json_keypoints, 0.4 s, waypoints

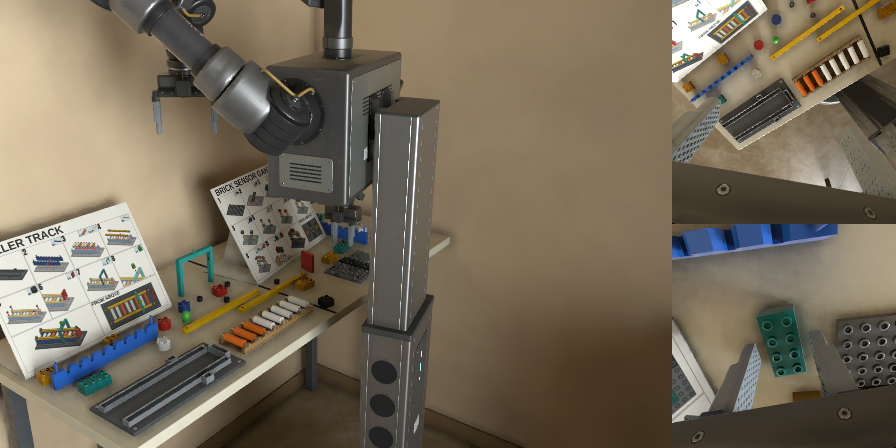R 218 -506 32, 0 0 -100, -99 10 0, 46. L 370 99 511, 0 0 -100, -87 -49 0, 110. Base. Camera -477 1355 855, 34 -87 -36, -93 -37 2
{"right": {"points": [217.5, -505.3, 152.5, 250.2, -509.1, 32.5, 185.0, -502.5, 32.4]}, "left": {"points": [369.9, 99.3, 631.2, 313.4, 67.3, 511.2, 426.8, 130.7, 511.2]}, "base": [0.0, 0.0, 0.000]}

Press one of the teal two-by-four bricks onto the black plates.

{"right": {"points": [217.3, -505.3, 139.0, 250.3, -509.8, 19.1, 185.1, -502.9, 18.8]}, "left": {"points": [370.5, 99.1, 631.1, 313.8, 67.1, 511.1, 427.3, 130.5, 511.0]}, "base": [0.0, 0.0, -0.001]}
